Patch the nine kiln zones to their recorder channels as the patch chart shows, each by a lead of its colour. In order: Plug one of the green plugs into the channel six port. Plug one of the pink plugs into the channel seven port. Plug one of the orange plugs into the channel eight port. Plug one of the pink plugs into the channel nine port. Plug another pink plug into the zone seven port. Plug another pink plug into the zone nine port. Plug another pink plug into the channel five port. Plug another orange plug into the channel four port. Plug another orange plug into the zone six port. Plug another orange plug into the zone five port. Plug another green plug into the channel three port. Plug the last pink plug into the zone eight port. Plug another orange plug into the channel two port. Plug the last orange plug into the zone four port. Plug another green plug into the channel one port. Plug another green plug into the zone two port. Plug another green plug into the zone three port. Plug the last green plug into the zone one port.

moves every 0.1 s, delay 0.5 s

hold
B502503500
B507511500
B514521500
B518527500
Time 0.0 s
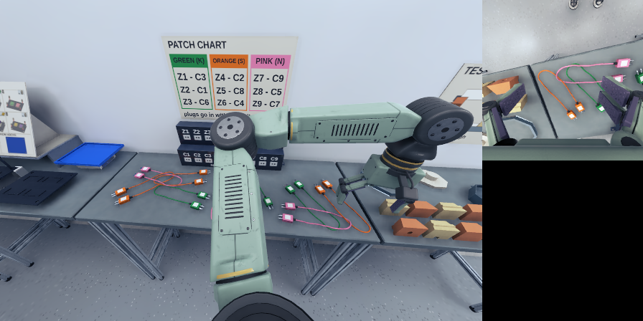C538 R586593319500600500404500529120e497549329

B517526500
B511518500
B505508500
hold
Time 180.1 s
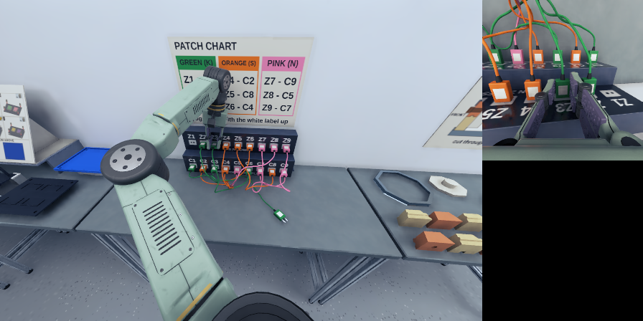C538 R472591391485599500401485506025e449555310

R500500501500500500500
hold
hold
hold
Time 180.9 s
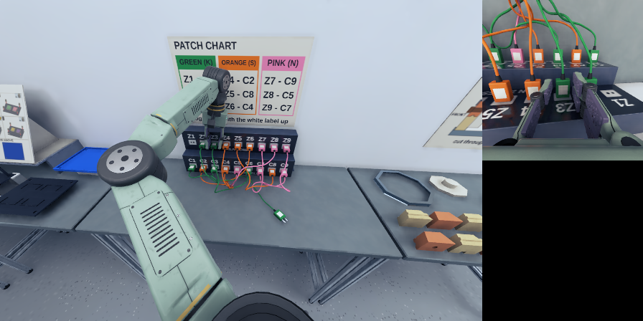C538 R472591391486599501401486506036e448555310

R517479478500478499500
R524490474500465499500e500480490
R526498475500457498500e500480489
R524500476500454498500
R524502477500453498500
R523503479501454498500
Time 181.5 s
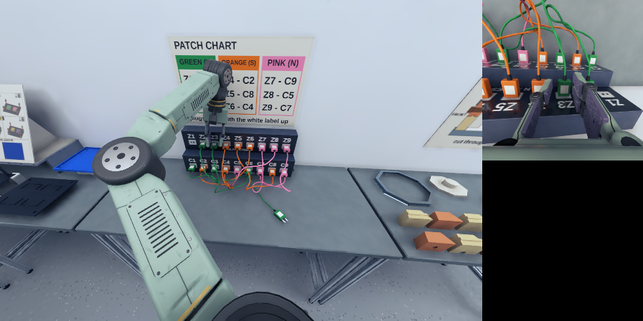C538 R474585387486599500401486497036e449552309

R523504479501453498500e494496492
R522504479501454499500e494496491
R523506479501454499500
R523507479501454499500
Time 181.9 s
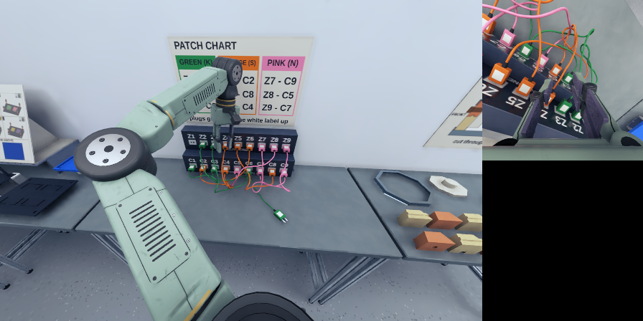C538 R484584377490599493420488441036e448546305

R522508479502453499500e492499491
R521509480502454500500e491507495
R522510481501454500500e492507496
R521510481501454500500e494505496
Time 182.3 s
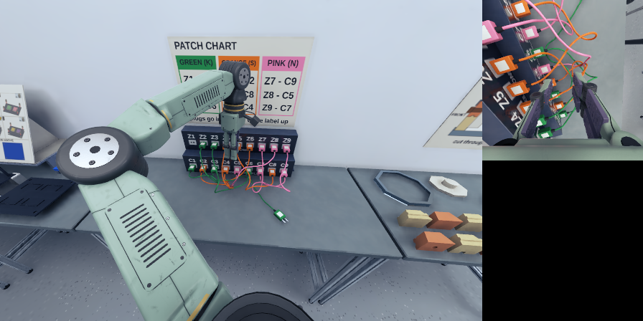C538 R494585368497600491473491404036e446543301

R521510480501454500500e494508498
R521510480501455501500e496507500
R521511481501454501500e498506502
R521511481501454501500e500506504
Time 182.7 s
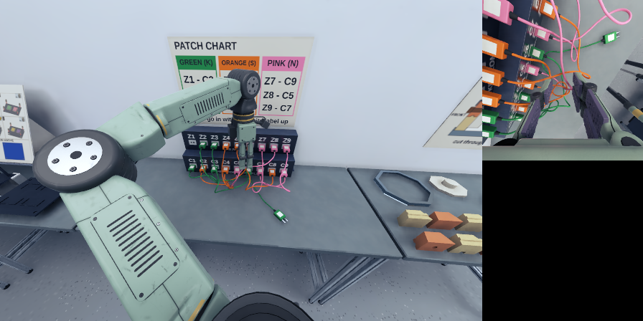C538 R504589360502600494538494408036e443543297

R521511480500454501500e502504505
R521511480500454501500e504505508
R522511480499454501500e506504510
R523513479499455501500e508504512
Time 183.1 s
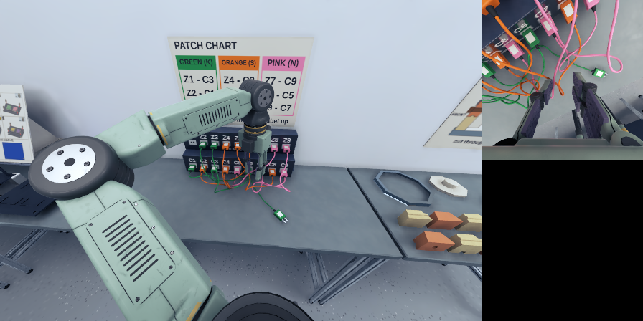C538 R512593352503600498586496450036e441545296

R524515477499463501500e510503512
R524518476499472501500e510509515
R519518482500484500500e508511514
R512516489500493500500
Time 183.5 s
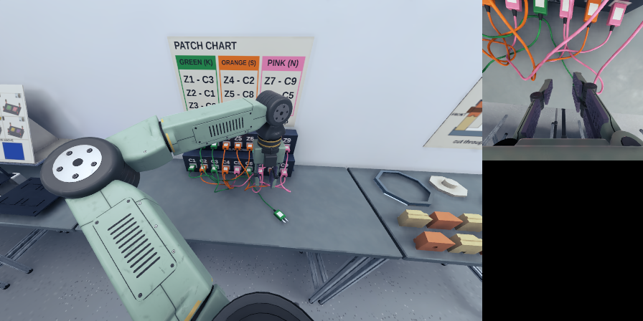C538 R521598344501600501599498514036e442546298

R506510494
R502503498
hold
hold
